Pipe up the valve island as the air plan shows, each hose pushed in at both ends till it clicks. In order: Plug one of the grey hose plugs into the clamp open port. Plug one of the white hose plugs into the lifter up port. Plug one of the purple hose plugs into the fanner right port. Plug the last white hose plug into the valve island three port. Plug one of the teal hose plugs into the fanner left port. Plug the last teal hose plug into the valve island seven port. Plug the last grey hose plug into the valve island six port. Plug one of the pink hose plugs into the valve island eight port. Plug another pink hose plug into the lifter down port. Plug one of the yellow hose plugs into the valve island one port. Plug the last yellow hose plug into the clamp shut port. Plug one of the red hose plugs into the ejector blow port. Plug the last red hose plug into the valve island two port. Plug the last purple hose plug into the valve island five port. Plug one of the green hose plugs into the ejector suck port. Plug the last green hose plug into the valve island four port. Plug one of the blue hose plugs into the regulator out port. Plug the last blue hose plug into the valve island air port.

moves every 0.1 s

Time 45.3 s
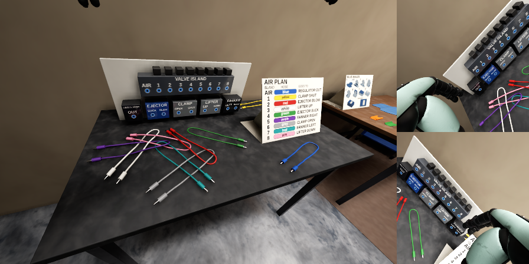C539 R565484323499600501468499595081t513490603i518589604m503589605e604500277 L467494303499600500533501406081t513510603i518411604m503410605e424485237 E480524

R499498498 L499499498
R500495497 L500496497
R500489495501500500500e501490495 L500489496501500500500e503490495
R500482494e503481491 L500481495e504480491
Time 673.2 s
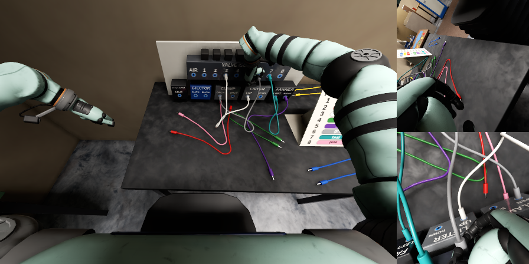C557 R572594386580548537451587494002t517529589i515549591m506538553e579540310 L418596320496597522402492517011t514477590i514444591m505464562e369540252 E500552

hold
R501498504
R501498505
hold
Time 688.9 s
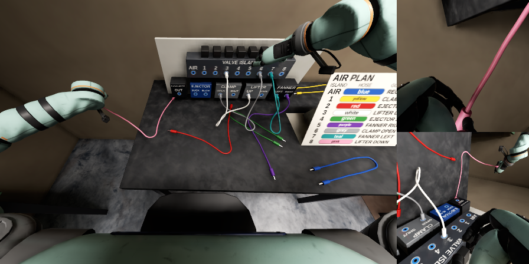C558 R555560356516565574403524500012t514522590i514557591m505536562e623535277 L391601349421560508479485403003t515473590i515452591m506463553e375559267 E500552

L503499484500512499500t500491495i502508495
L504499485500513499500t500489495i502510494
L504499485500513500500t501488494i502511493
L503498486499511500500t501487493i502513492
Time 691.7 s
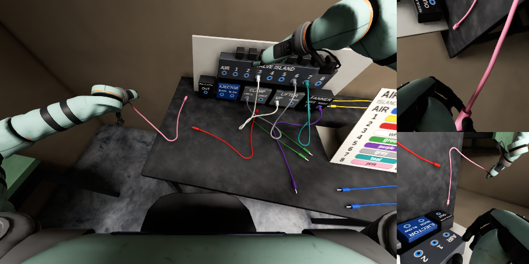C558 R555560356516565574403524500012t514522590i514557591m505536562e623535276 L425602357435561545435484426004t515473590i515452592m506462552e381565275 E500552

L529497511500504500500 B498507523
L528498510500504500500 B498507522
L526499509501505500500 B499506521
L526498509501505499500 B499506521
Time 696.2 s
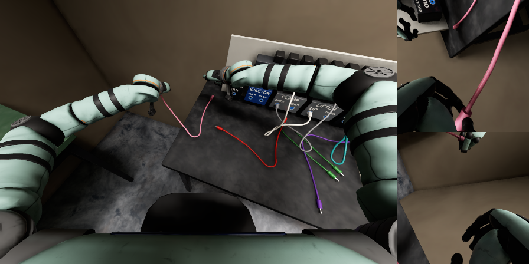C558 R518602385508581558410480540012t514522590i514557591m505536562e589547305 L455601369443561555423484438003t515473590i515452591m506463553e401571292 E500552

R505520492492503491500e489501504
R504512493494502494500e492500503
R502506496496501497500
R501501498
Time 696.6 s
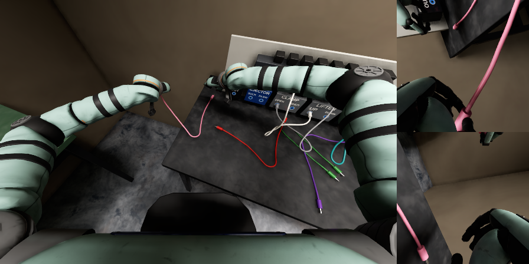C558 R521609383517585550410492544012t514522590i514557591m505536562e586547307 L455601369443561555423484438003t515473590i515452591m506463553e401571292 E500552

Li501506497
hold
R500498498
R500499499t500499500i500501500
R500503503
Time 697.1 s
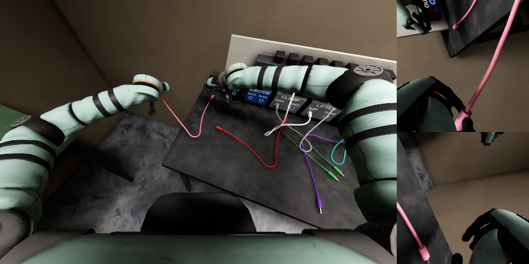C558 R521610383518585549410493544012t514522590i514557591m505536562e586547307 L455601369443561555423485438003t515473590i515452591m506463553e401571292 E500552

R500506507499500501500
R501510511497499501500
R500513513497499501500
R500514513498500502500
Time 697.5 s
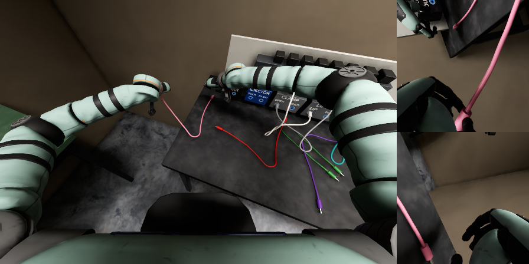C558 R521614387516587547410494543013t514521590i514558591m505536562e581549308 L455601369443561555423484438003t515473590i515452591m506463553e401571292 E500552

R501515511497500502500
R501516510497500502500
R500517508497499502500
R500518505497499501500
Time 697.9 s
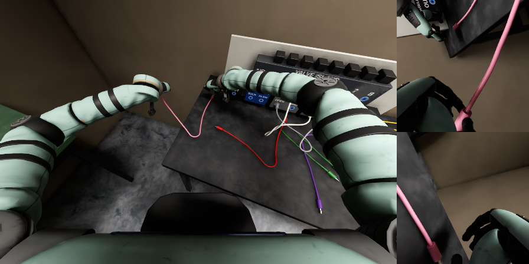C558 R520623393513590542410493543013t514521590i514558591m505536562e574557309 L455601369443561555423484438003t515473590i515452591m506463553e401571292 E500552

R501519502497500501500
R501518500499500501500
R500515498
R500511498
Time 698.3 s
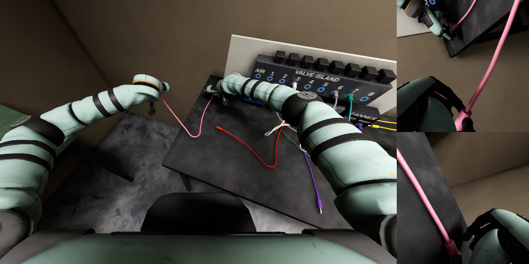C558 R520632394512591539410493543013t514521590i514558591m505536562e569565308 L455601369443561555423484438003t515473590i515452591m506463553e401571292 E500552

R501507498500500500500
hold
R500499498
hold
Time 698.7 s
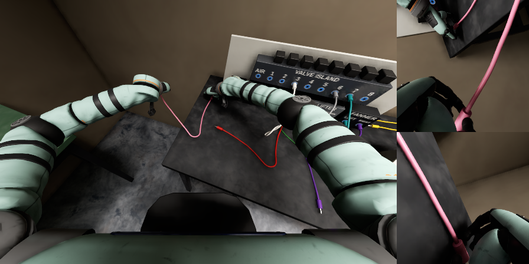C558 R520634394512591539410493543013t514521590i514558591m505536562e567568307 L455601369443561555423485438003t515473590i515452591m506463553e401571292 E500552

hold
hold
hold
R502497497
R502496497
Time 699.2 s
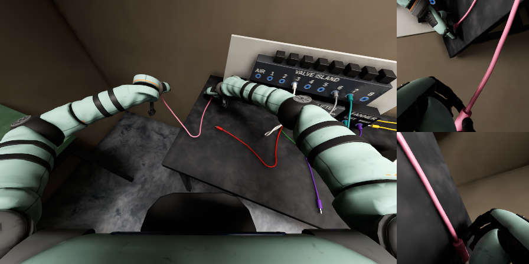C558 R521634394512591539410493543013t514521590i514558591m505536562e568568307 L455601369443561555423485438003t515473590i515452591m506463553e401571292 E500552

hold
hold
R500498497
hold
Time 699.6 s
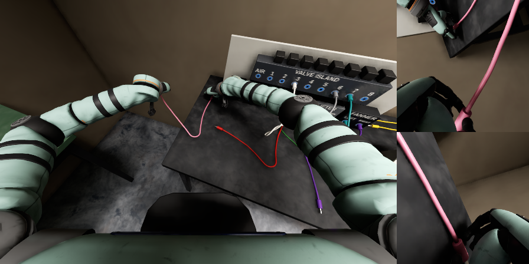C558 R521634394512591539410493543013t514521590i514558591m505536562e568567307 L455601369443561555423485438003t515473590i515452591m506463553e401571292 E500552

hold
hold
R501499498
R501500498
R500500498
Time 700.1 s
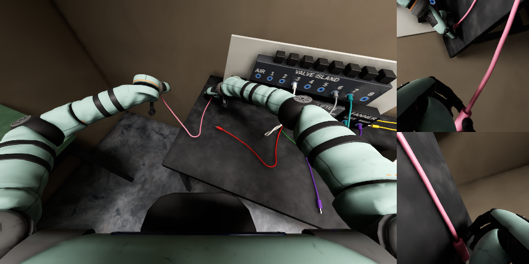C558 R521635394512591539410493543013t514521590i514558591m505536562e568568307 L455601369443561555423484438003t515473590i515452591m506463553e401571292 E500552

hold
R501499497
R501500497
hold
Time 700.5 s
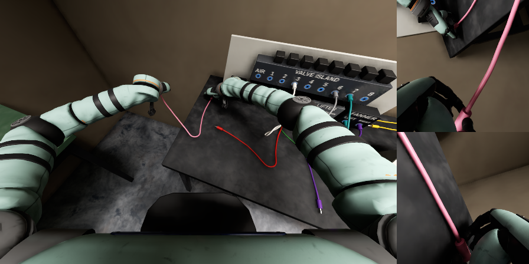C558 R521635394512591539410493543013t514521590i514558591m505536562e568568307 L455601369443561555423485438003t515473590i515452591m506463553e401571292 E500552

R500498498
hold
hold
Rt501499500
hold
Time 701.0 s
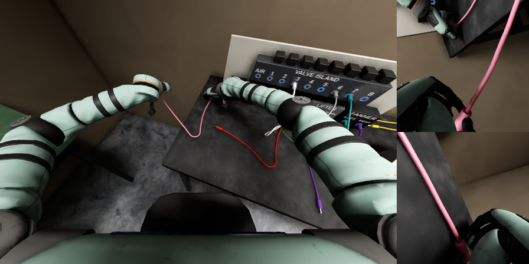C558 R521635394512591539410493543013t514521590i514558591m505536562e567568307 L455601369443561555423485438003t515473590i515452591m506463553e401571292 E500552

Rt501499501 Lt501493497i501506498
Rt501501501i500499500
Rt501504500i501495500
Rt501505500
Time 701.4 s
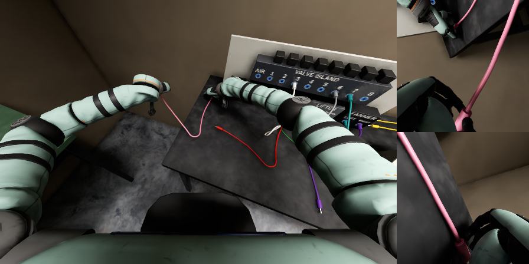C558 R521635394512591539410493543010t514523590i515555591m505536562e567568307 L455601369443561555423485438003t515473590i515452592m506463553e401571292 E500552

Ri500495500
Ri500495500
Rt500502500i500495500
Rt500502500i501495500
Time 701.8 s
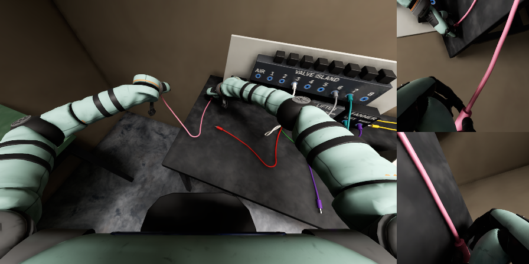C558 R521635394512591539410493543005t515526590i515550592m505536562e567568307 L455601369443561555423485438003t515473590i515452592m506463553e401571292 E500552

Rt500499500i500499500
Rt500506497i501493496m500500498
Rt501512494i502488492m500500497
Rt502514493i503487492
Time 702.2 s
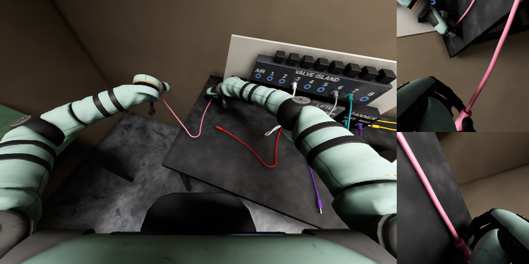C558 R521635394512591539410493543003t514527589i517548591m505536561e567568307 L455601369443561555423484438003t515473590i515452592m506463553e401571292 E500552

Rt501508496i500492495m500500497
Rt502507498i499492497
Rt502506498i501494497m500500497
hold
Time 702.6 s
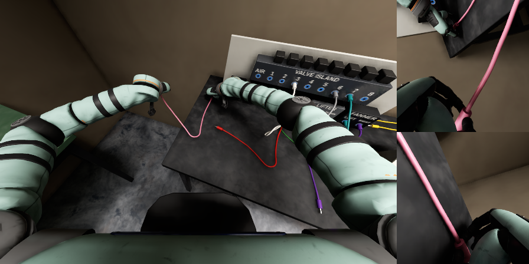C558 R521635394512591539410493543003t515527590i516548591m505537557e567568307 L455601369443561555423485438003t515473590i515452592m506463553e401571292 E500552

Rm500500497
hold
hold
R500490496501500500500m500501498
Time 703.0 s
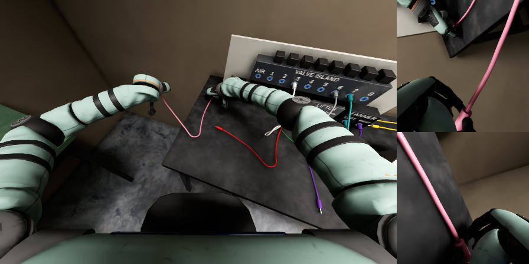C558 R521635394512591539410493543003t515527590i516548591m505537555e567568307 L455601369443561555423485438003t515473590i515452592m506463553e401571292 E500552

R500482494502499499500
R501476490504497497500t501508497i501493496
R502472484507496496500t501509496i501491495 L501497498
R504473480508496495500t501511495i502490494 L504492498501503500500
